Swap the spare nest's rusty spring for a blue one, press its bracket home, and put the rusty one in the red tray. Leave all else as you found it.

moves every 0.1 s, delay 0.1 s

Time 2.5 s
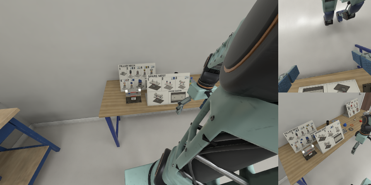C541 R573608336500600500402500481138e529504267 E489541

hold
E490499
E465497
E433494
E404491
E389490
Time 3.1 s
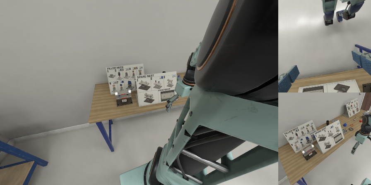C540 R554608347500600500407500464138e523504271 E479540

E393490
E417492
E451495
hold
hold
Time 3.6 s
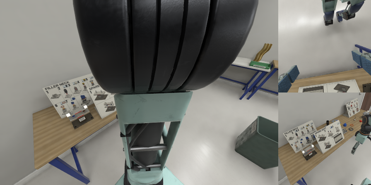C537 R497609359500600500433500426138e503505277 E452537

hold
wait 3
E504501
E523504
E555509
E587514
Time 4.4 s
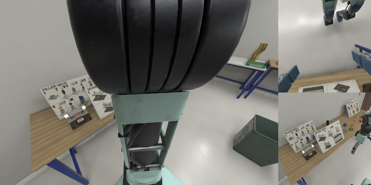C537 R498609359500600500432500427138e503505277 E453537

E609517
E610517
E592514
E559509
hold
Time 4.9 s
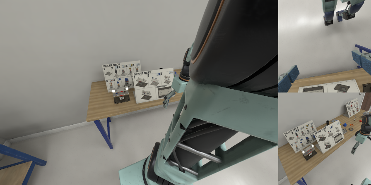C542 R562607344500600500405500470138e525503270 E482542

hold
hold
hold
hold
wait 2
B508500500
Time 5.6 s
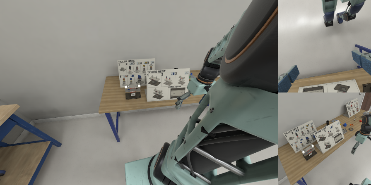C543 R573607337500600500402500480138e529503267 E488543

B522500500
B538500500
B548500500
B554500500
B553500500
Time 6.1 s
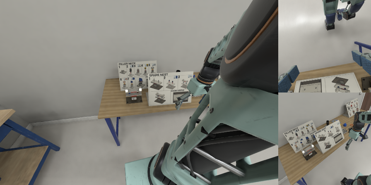C543 R573607337500600500402500480138e530503264 E488543

B544500500
B532500500
B517500500
hold
hold
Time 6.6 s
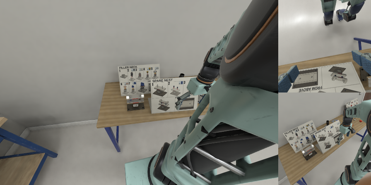C543 R573607337500600499402500480138e529503267 E488543

hold
hold
hold
hold
R492500500500504500500
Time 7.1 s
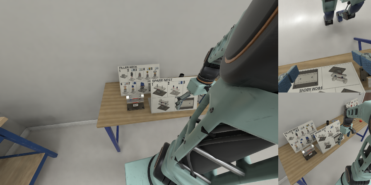C543 R573607337500600500402500480138e529503267 E488543

R485500500500507500500
R489500500
Re502500497
R500500500
Re505500497
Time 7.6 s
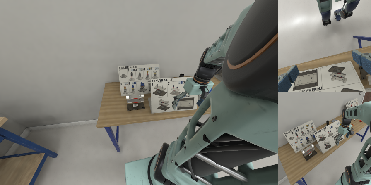C543 R569607337500600500401500486138e528503265 E488543

hold
Re506500497
hold
Re506500497
hold
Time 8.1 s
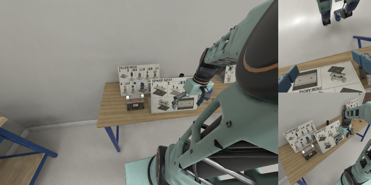C543 R569607337500600500401500486138e531503264 E488543

Re506501497
hold
Re507501497
Re509500496
Re509501496
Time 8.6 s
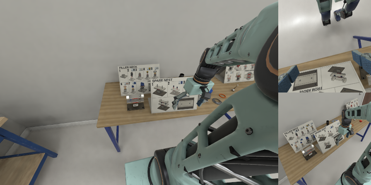C543 R569607337500600500401500486138e534503262 E488543

R497500500500502500495e509501495
R487500500500506500500e508501492
R479500501500510500492e506501491
R476500501500511500500e505502492
R475500502500512500496
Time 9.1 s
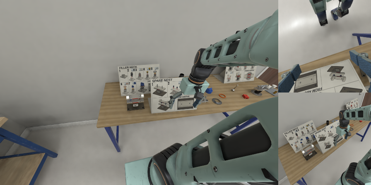C543 R562607337501600500400501497130e538504259 E488543

R474500503500513500500
R473500504500513501496
R472500505500514501500
R472500506500515501496
R471500507500515501500
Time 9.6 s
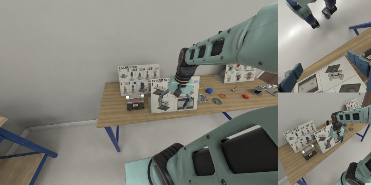C543 R548607339501600499403501523120e538504257 E488543

R471500509500515500496
R472500510500515500500e499499509
R472499511500516501495
R474499511500516501500
R475500512500516501496
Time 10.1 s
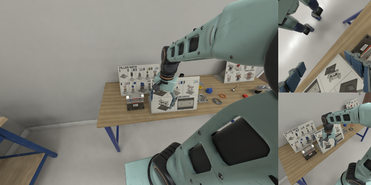C543 R532607344500600499414501551109e536503262 E488543

R474500513501516501500
R475501514501516500495
R476501514500516500500
R478502516500516501496
R479504518501515501500
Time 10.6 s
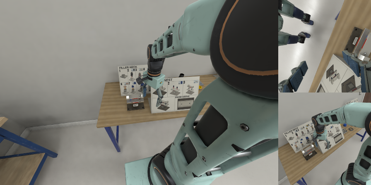C543 R519607351500600499433501575098e530503271 E488543

R480505519501515500496
R480506519500515500500
R482507519500514501497
R483507520501514501500e481505519
R484507520501513500497
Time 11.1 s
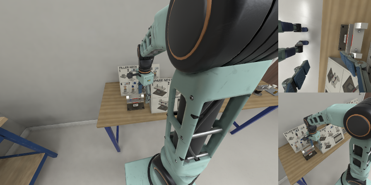C543 R508611362500600499457501590089e521505282 E488543

R484507520501512500500
R486507520500512500497
R488506518500511500500
R489506517501510500500
R491506516501509501500
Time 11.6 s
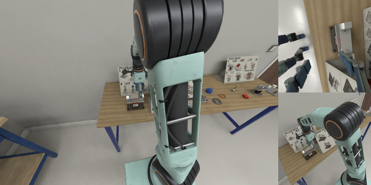C543 R500614372500600499479501598082e511509292 E488543

R493505513501507501500
R497502507501504500500
R499500501501501500497
hold
R500500500
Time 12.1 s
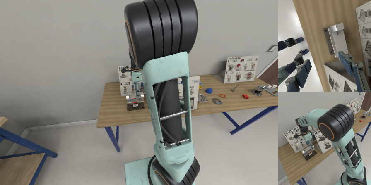C543 R498616377500600500488500599080e508511297 E488543

hold
hold
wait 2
R498509510
R496518521
R495524530
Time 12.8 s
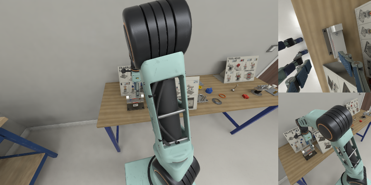C543 R497618380499600500488500599079e507512299 E488543

R495525532
R496523529
R496520524
R498511514
hold
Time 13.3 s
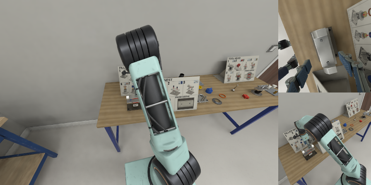C543 R495631394500600499488501599079e500522314 E488543

R500499500
hold
R500501500500500500497
R500504499
R499507499500500500492
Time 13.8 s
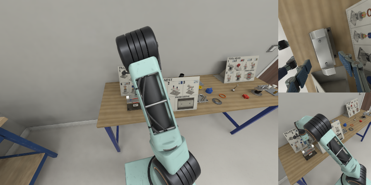C543 R495631395500600500488500599078e500523315 E488543

R498509500
R498510500500500500494
R498512499
R498512499500499500494
R498512499
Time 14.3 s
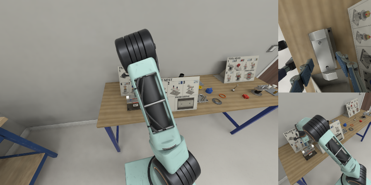C543 R494636394500600500488500599064e499525317 E488543

R499511500500500500496
R499510500
R499508500
R500504500
R500501500
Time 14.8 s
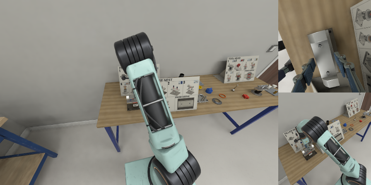C543 R493642394500600500487500599056e498527319 E488543

hold
hold
R500500500500500500476
hold
hold
hold
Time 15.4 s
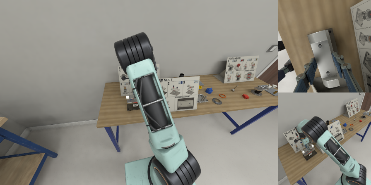C543 R493642394500600499487500599045e497527319 E488543

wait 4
R500499501
R500498501
R500497501
R500495501
R500494501
R500492501
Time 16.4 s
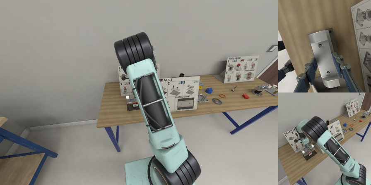C543 R493641394500600500487500599044e498527319 E488543

R500494500
R500495500
R500495500
R500494500
R500494500
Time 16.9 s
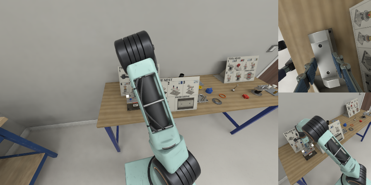C543 R493638394500600500487500599044e498526318 E488543

R500494500
R500493500
R500492500
R499491500
R499491500
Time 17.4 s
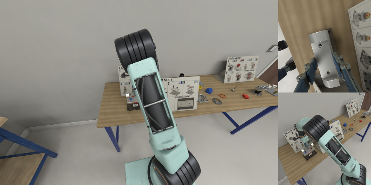C543 R493635394500600500487500599044e499525317 E488543

R500494500
hold
hold
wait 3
R500500499
hold
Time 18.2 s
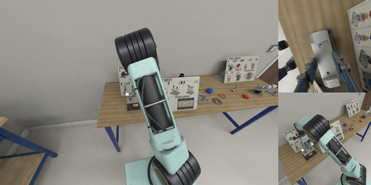C543 R493633394500600500487500599044e499524316 E488543

R500499499
hold
hold
R492499498
R484498496
R479498495
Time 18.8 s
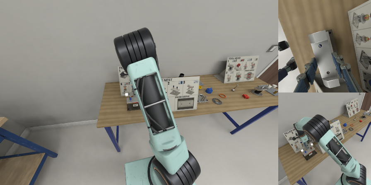C543 R491633393500600500487500599044e498524316 E488543

R477498494
R474499493
R473499492
R472499492
R471499491
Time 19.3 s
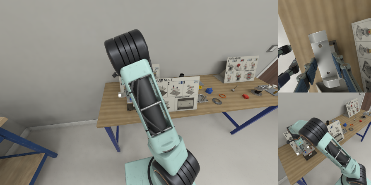C543 R477633390500600500487500599044e494524313 E488543

R470500490
R469502489
R467505488
R465509487
R468513487
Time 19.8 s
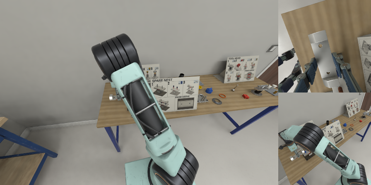C543 R460634384500600500487500599044e487526310 E488543

R474516488
R482518490
R488521493
R492526494
R494530496
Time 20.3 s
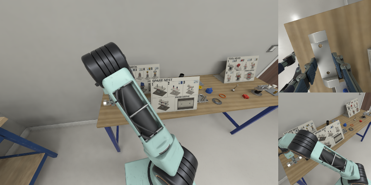C543 R449644379500600500487500599044e480530310 E488543

R495531497
R497529498
R499526499
R500524500
R500520500
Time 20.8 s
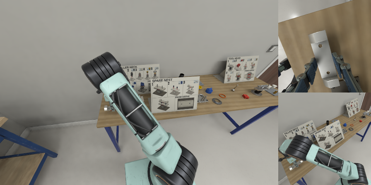C543 R447662377500600500487500599044e475538314 E488543

R501517500
R501509500
R500503500
hold
hold
R500501500
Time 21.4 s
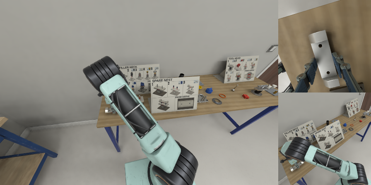C543 R447668378500600500487500599044e474542316 E488543

R501503500
R500504500
R500504500
R500503500
R500502500
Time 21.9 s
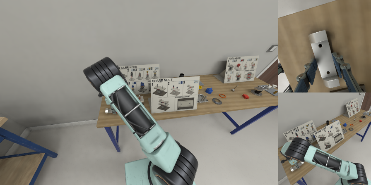C543 R447670378500600500487500599044e473543317 E488543

hold
hold
R500500499500500500514
R500500499500500500512
hold
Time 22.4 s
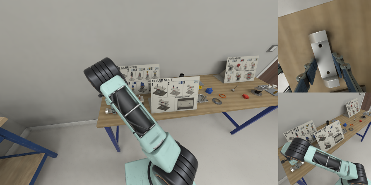C543 R447671378500600500487500599047e473543317 E488543

hold
hold
hold
R500492500
R500483500
R501478500
